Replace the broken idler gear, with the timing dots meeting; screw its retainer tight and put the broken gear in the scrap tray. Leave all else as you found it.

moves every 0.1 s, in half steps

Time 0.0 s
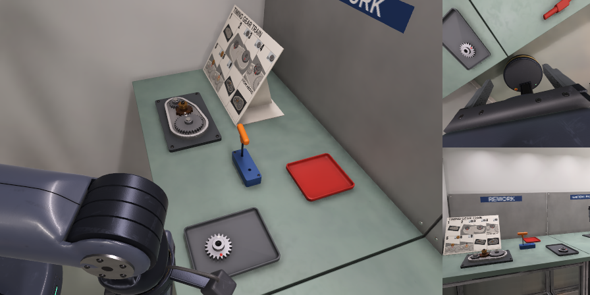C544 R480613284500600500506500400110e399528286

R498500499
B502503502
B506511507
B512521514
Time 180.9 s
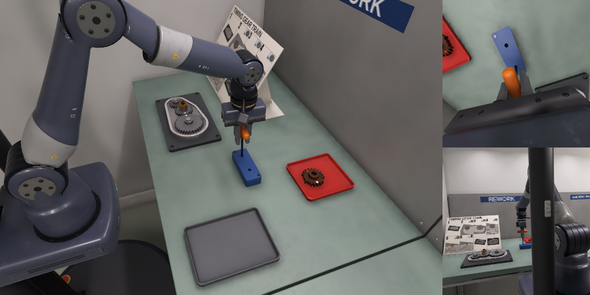C544 R513644406500600499403500478017e447542377

R498512499
R498512499
R498510499502500501500
R498508499
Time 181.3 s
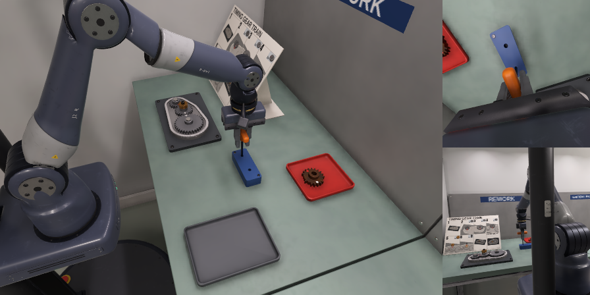C544 R514647406500600499403500478017e448543378

R498506499
hold
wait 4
R497498500
hold
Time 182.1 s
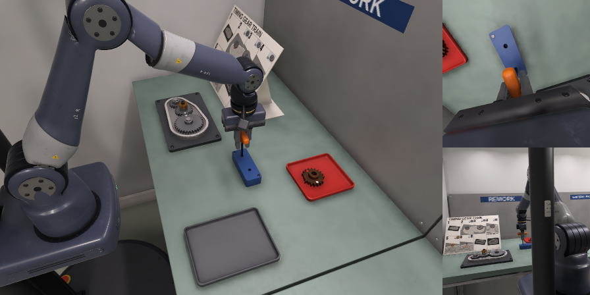C544 R514648406500600499403500478017e449543378

hold
R497498500503500500529
hold
R498498499500500500500
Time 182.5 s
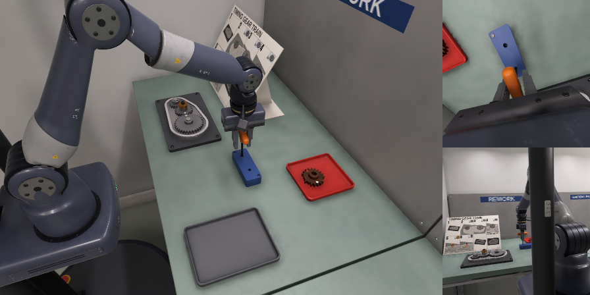C544 R513648406501600500403501478032e448543378

hold
R498500499
hold
R498496499
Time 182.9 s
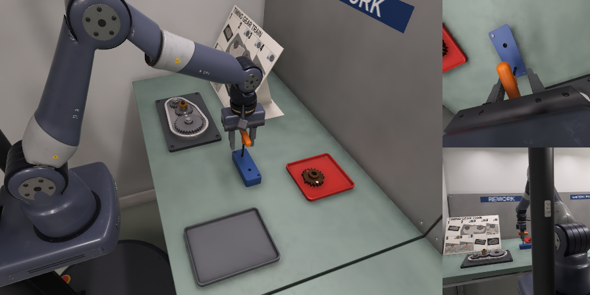C544 R513648406500600500403500478046e448543378

R498492499
R500482497500500500508
R500472497
R498460499500500500514
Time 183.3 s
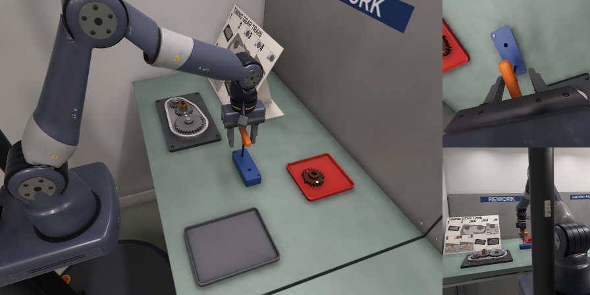C544 R513646406500600499403500478054e447542377

R498448499
R498440499500500500512
R498434499
R495432494500500500515
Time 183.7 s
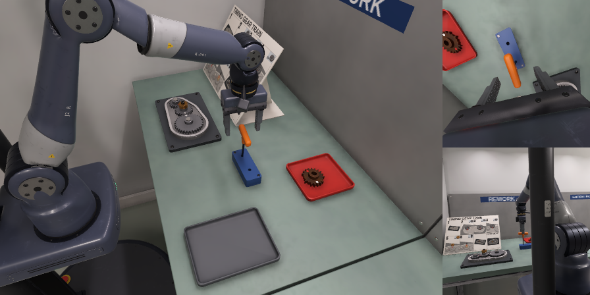C544 R513632406500600499403500478075e442539375

R488434486
R477442473500500500512
R467454461
R461466454500500500508
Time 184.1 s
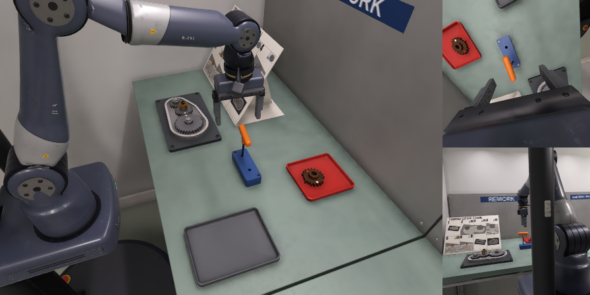C544 R509620401501600500403501478096e434534371

R461470454
R465476460499500502504
R471482469
R479486477
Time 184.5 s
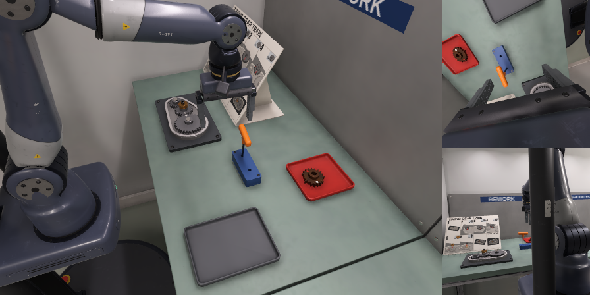C544 R501614392500600499403500477108e425530366

R486488482
R491492489
hold
hold
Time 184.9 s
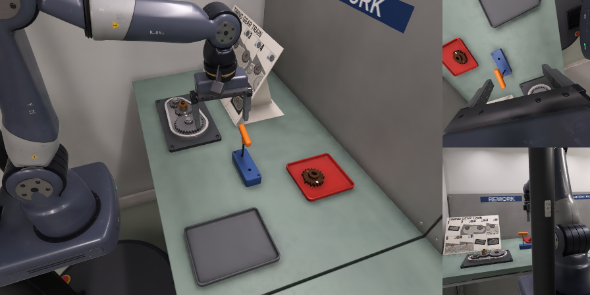C544 R499613390500600499403500478108e423529364

R498500499
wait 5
R501500498
hold
hold
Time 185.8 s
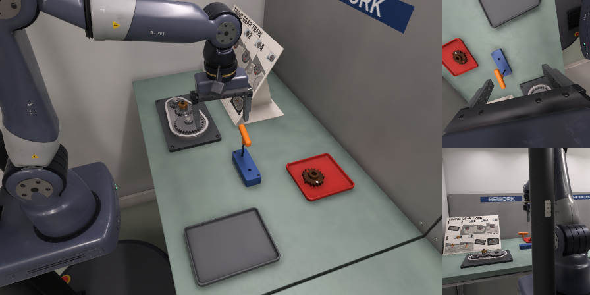C544 R499613390500600499403500478108e423529364

hold
hold
hold
hold
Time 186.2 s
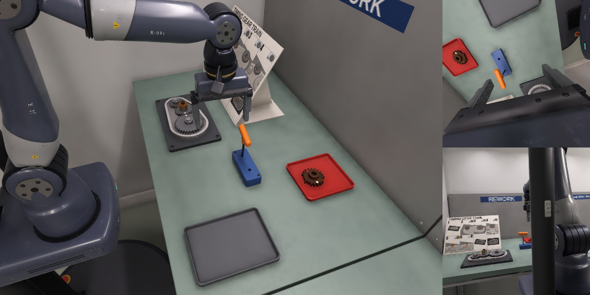C544 R499613390500600499403500478108e423529364

hold
hold
hold
hold
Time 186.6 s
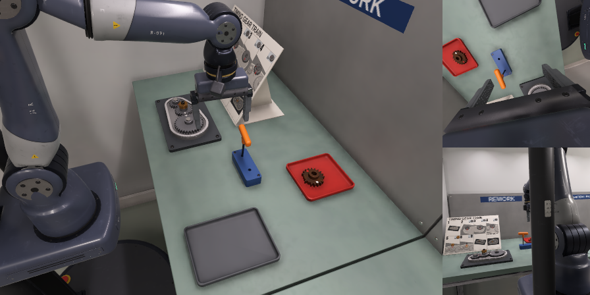C544 R499613390500600499403500478108e423529364

done
